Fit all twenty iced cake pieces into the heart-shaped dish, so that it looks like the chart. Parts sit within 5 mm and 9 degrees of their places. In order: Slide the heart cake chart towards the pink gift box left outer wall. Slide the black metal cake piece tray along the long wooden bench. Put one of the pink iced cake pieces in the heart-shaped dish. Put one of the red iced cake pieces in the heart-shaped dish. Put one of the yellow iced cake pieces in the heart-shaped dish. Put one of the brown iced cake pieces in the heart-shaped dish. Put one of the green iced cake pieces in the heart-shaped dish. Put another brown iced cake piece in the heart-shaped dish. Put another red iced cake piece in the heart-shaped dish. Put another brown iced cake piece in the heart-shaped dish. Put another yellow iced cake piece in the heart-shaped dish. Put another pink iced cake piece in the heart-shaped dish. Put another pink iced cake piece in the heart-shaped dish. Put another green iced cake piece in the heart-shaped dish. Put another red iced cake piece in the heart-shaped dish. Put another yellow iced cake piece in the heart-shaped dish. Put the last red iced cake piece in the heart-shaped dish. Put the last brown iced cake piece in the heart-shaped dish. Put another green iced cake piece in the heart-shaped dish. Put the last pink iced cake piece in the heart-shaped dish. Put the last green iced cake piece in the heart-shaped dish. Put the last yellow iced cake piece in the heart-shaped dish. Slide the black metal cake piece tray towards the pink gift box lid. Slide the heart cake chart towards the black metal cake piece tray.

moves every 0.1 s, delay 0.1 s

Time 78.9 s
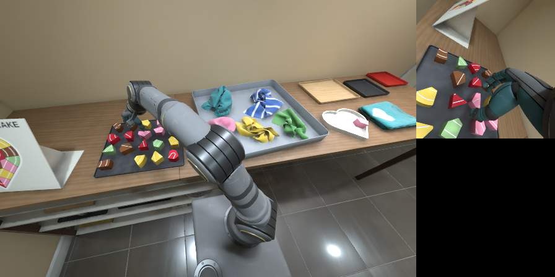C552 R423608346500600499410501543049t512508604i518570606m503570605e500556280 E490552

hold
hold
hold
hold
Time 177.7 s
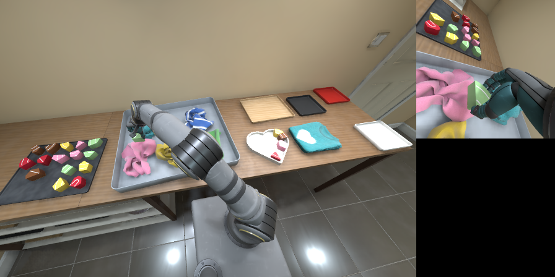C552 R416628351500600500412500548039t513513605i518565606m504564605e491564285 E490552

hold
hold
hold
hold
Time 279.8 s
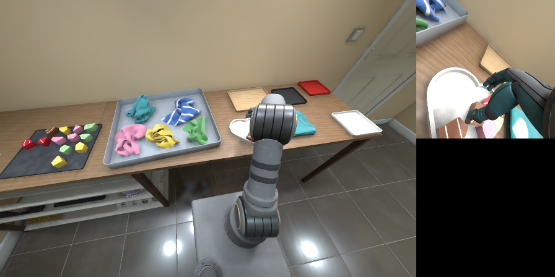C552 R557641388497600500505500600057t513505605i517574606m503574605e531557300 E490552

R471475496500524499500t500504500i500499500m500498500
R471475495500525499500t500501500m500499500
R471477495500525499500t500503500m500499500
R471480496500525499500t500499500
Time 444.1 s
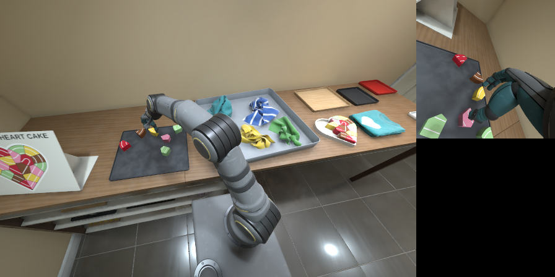C552 R428628363500600500417501556057t512505604i518574605m504574605e505561294 E490552

B509562500
B509558500
B508553501
B507548501
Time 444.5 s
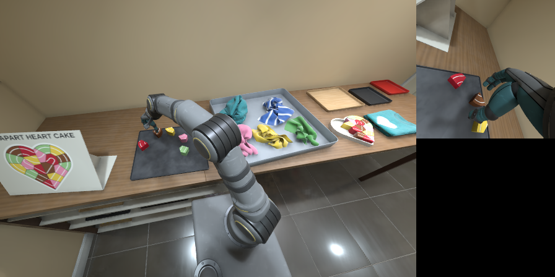C552 R428628363500600500417500556057t512505604i518574605m504574605e505561294 E490552

B506543500
B506537500
B505531500
B504525500
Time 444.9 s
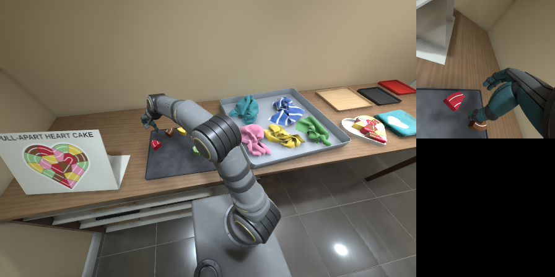C552 R428628363500600500417501556057t512505604i518574605m504574605e504561294 E490552

B503519500
B502512500
B501506500
hold
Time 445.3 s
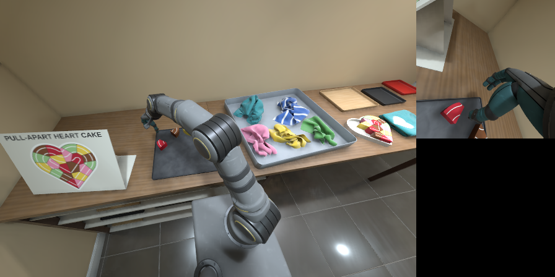C552 R428628363500600500417501556057t512505604i518574605m504574605e502561294 E490552

hold
hold
R501504501
R502509501
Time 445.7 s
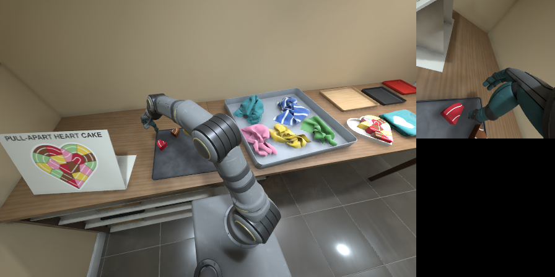C552 R428628363500600500417500556057t512505604i518574605m504574605e501561294 E490552

R505520502
R506530503
R507541503
R507548503
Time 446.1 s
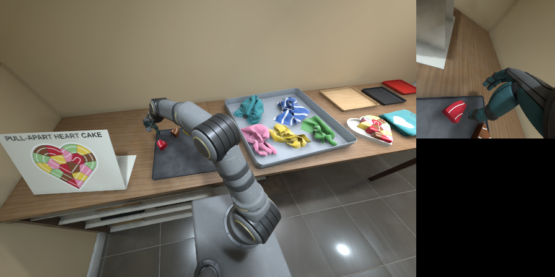C552 R429634363500600500417500556057t512505604i518574605m504574605e501562295 E490552

R506548502
R504544501
R502534501
R502524500
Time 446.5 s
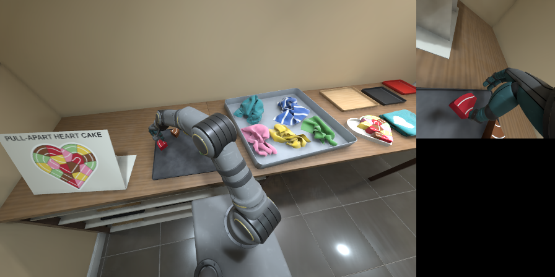C552 R430648364500600500417501556057t512505604i518574605m504574605e500565299 E490552

R501514500
hold
hold
hold
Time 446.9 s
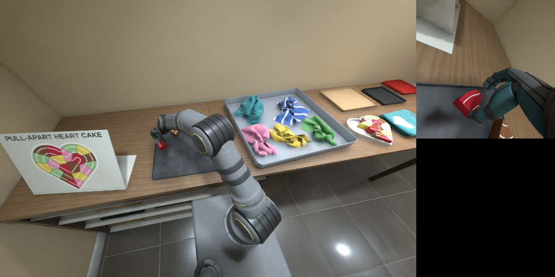C552 R430653364500600500417501556057t512505604i518574605m504574605e500568301 E490552

hold
R501501500
R501502501
R502506501500500501500
R502508502
R502512502
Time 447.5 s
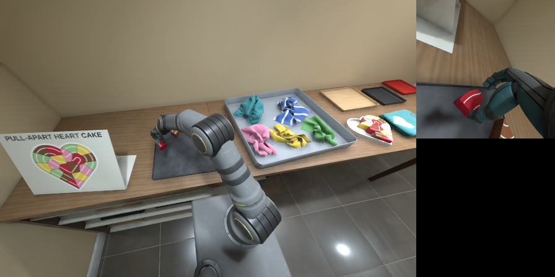C552 R430654364500600500417500556057t512505604i518574605m504574605e500568302 E490552

R501513502
R501514502
R501513501
R501510500
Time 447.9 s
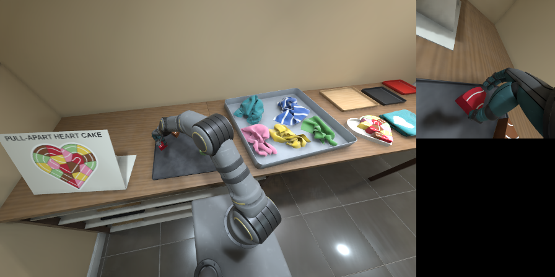C552 R431658364500600500417500556057t512505604i518574605m504574605e500570304 E490552

R501506500
hold
R501501500
hold
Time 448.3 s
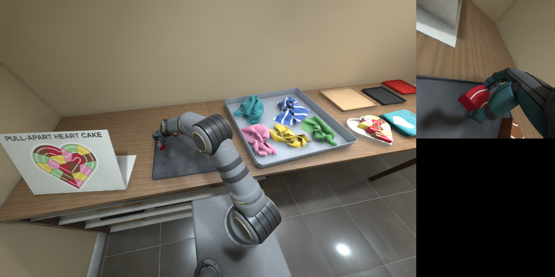C552 R431660364500600500417500556057t512505604i518574605m504574605e500571305 E490552

hold
Rt500505500i500496500m500495500
hold
Rt500505500i500496500m500495500
Rt500504500i500496500m500495500
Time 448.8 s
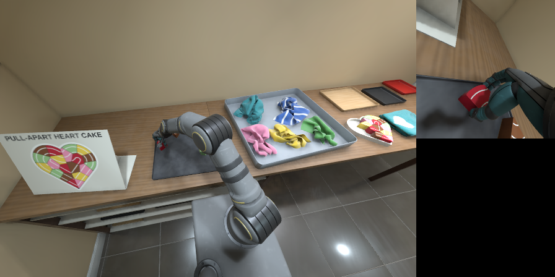C552 R431661364500600500417500556049t512509604i518571605m504570605e500571305 E490552

Rt500504500i500495500m500495500
Rt500499500i500495500m500501500
Rt500501500i500499500m499500500
Rt500506500i500498500m500498500
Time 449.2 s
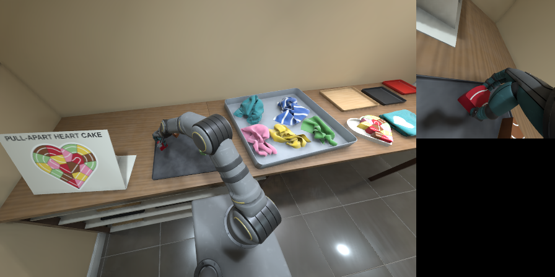C552 R431661364500600500417500556046t513509605i518567606m504568605e500571305 E490552

Rt501507500
hold
Ri500497499
Rt500506499
hold
R501498500
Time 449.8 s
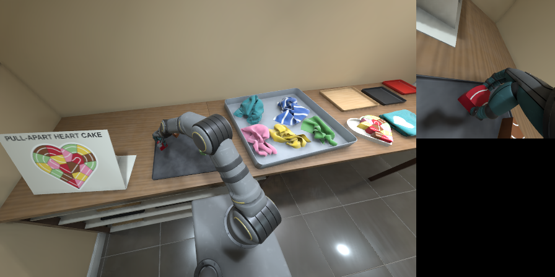C552 R431661364500600500417500556045t513511605i518568605m504568605e500571305 E490552

R501494500
R501485500
R501475501
R501465501
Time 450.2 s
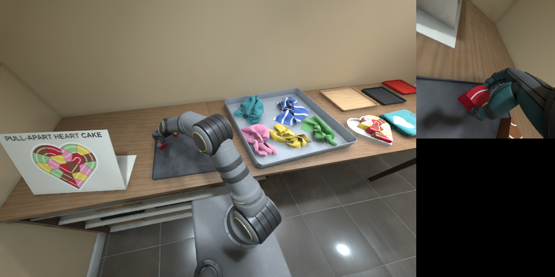C552 R431659364500600500417500556045t513511604i518568605m504568605e500570304 E490552

R501456501
R501451500
R501447500
R501448500
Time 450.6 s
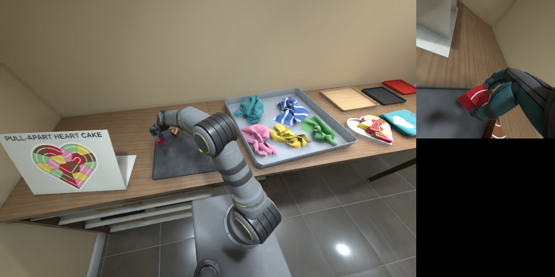C552 R431646364499600500417500556045t513511604i518568605m504568605e501566300 E490552

R501451500
R501460500
R501470500
R501481500
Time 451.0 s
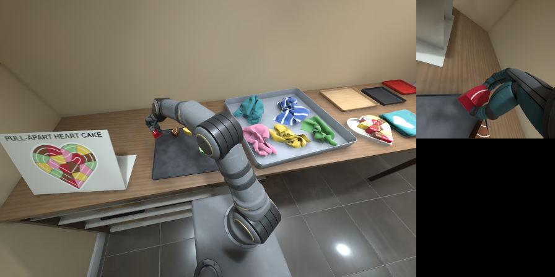C552 R431632364499600500417500556045t513511604i518568605m504568605e503562296 E490552

hold
R501495501
hold
hold
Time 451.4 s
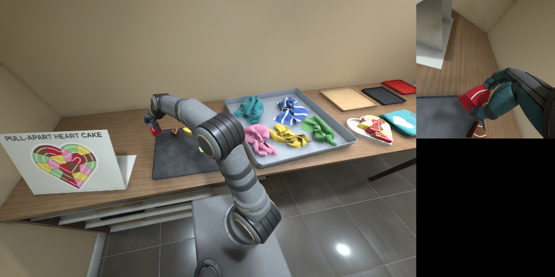C552 R431628364500600500417500556045t513511604i518568605m504568605e504561295 E490552

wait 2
B500497500
B500490500
B500482500
B500474500
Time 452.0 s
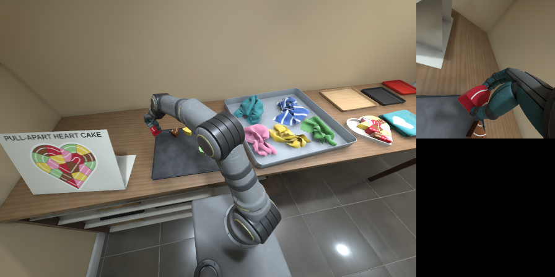C552 R431628364500600500417500556045t513511604i518568605m504568605e504561295 E490552

B500467500
R501499500 B500460500
Rm500497499 B500453500
B500447500
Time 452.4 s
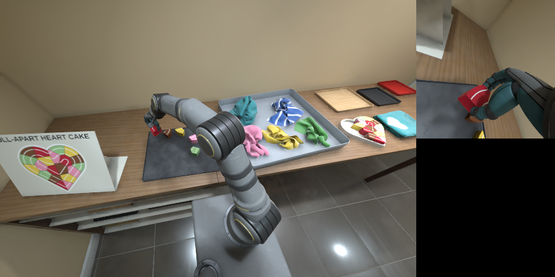C552 R431628364500600500417500556045t513511604i518568605m504568605e504561295 E490552

B500442500
B500437500
B500432500
B500429500
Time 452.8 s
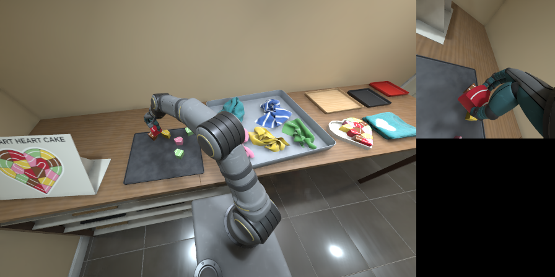C552 R431628364500600500417500556045t513511604i518568605m504568605e504561295 E490552

B500426500
B500425500
B500423500
B500423500
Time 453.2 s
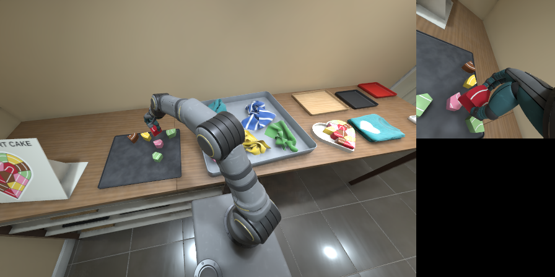C552 R431628364500600500417500556045t513510604i518568605m504568605e504561295 E490552

B500423501
B500425501
B500427500
B500429500
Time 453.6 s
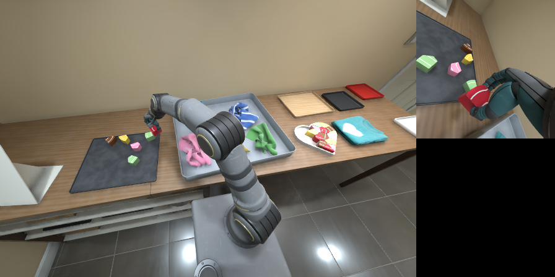C552 R431628364499600500417500556045t513510604i518568605m504568605e503561295 E490552

B500433500
B500437500
B500443500
B500448500
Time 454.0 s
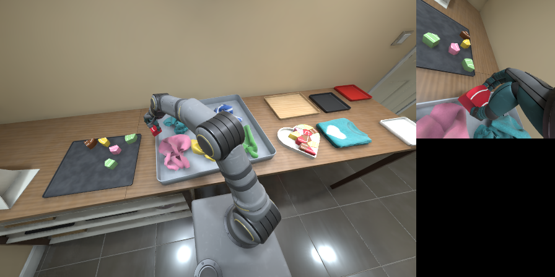C552 R431628364499600500417500556045t513510604i518568605m504568605e503561295 E490552

B500454500
B500460500
B500468500
B500475500
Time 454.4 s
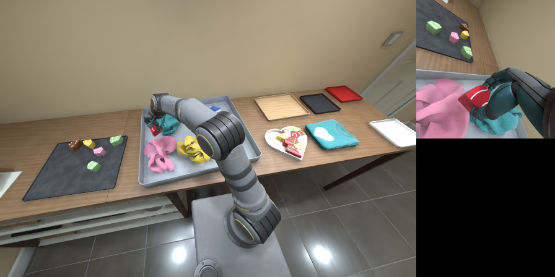C552 R431628364499600500417500556045t513510604i518568605m504568605e503561295 E490552

B500483500
B500491500
hold
hold
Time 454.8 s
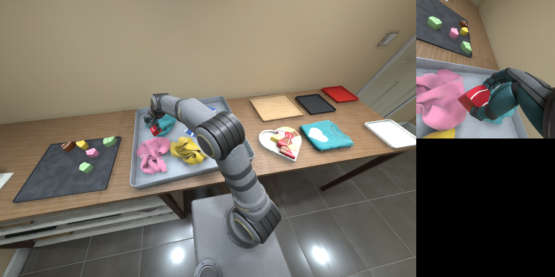C552 R430628364499600500417500556045t513510604i518568605m504568605e503561295 E490552

hold
hold
hold
R505499501500502500500
R511500501500504500500
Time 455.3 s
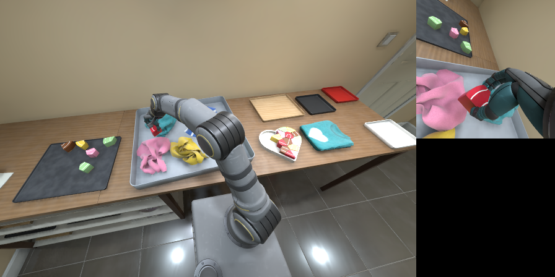C552 R431628364500600500417500556045t513510604i518568605m504568605e503561295 E490552

R522500503500509500500
R533500504500513500500
R544500505500517500500
R552500506500520500500
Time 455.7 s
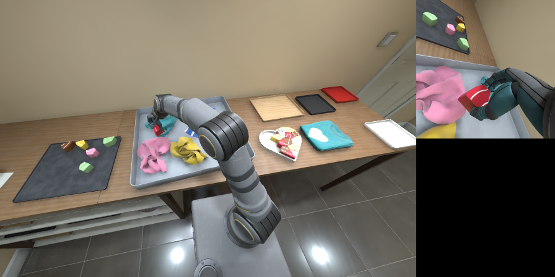C552 R436628365499600500421500562045t513510604i518568605m504568605e505559293 E490552

R557500507500522500500
R559500507500524500500
R559501507500524500500
R559501507500524500500
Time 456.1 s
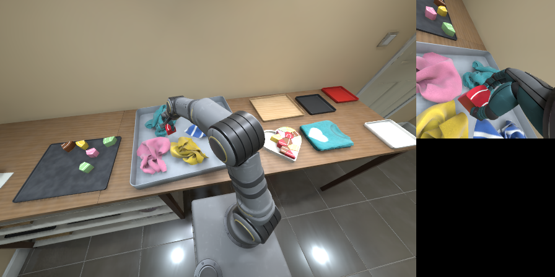C552 R452629367499600500437499578044t513510604i518568605m504568605e511554287 E490552

R560502507499524499500
R561501507499524499500
R560501507499524499500
R560501507500524500500
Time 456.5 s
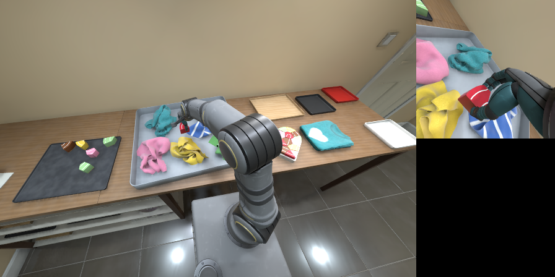C552 R469629368499600500459500591044t513511604i518568605m504568605e515550282 E490552

R560501507500524500500
R560501507500524500500
R560501507500524499500
R559502506500524499500
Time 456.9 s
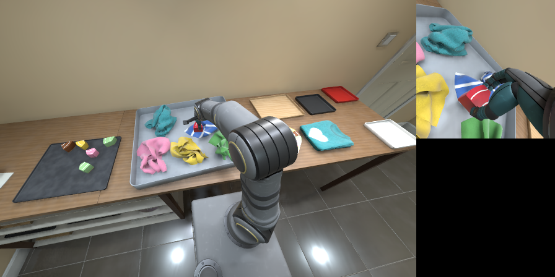C552 R488629370499600500483500599044t513511604i518568605m504568605e519549278 E490552

R559501507500524499500
R559501507500524499500
R559500508500524499500
R559501508500524500500
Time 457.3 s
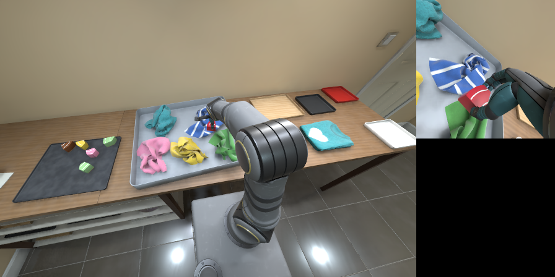C552 R506630372499600500508500600044t513511604i518568605m504568605e521548277 E490552

R559500507500524500500
R559500507500524500500
R558500508500524500500
R558501508500524499500e490505514
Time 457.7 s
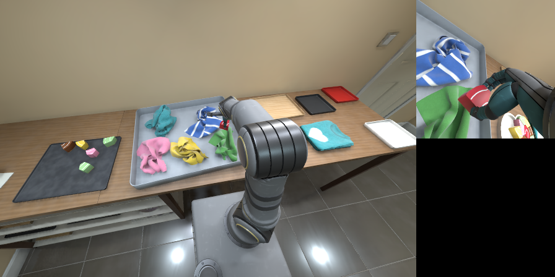C552 R523630374499600500533500594044t513511604i518568605m504568605e521548278 E490552

R558501508500524499500e488507517
R558501508500523499500
R558501508500523500500
R559502508500524500500
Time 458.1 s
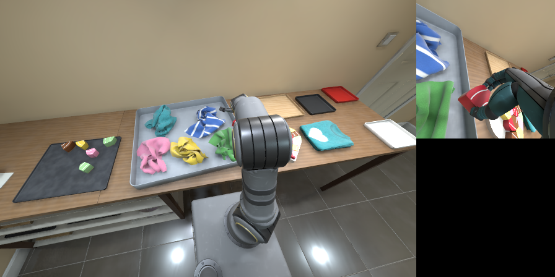C552 R541630376500600500556500583044t513511604i518568605m504568605e519550283 E490552

R559502507500524500500
R560502507500524500500
R559502507500524500500
R559502507500524500500
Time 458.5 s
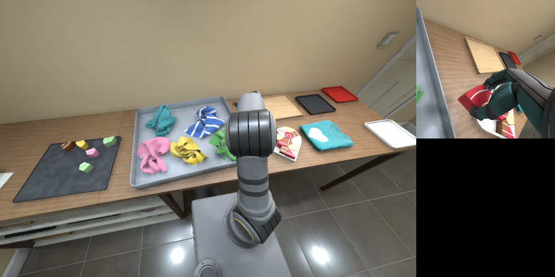C552 R559631378499600500575501566044t513511604i518568605m504568605e517553291 E490552

R558502507500524499500
R558501507500523499500
R558502507501523499500
R557505506500523499500t501506500
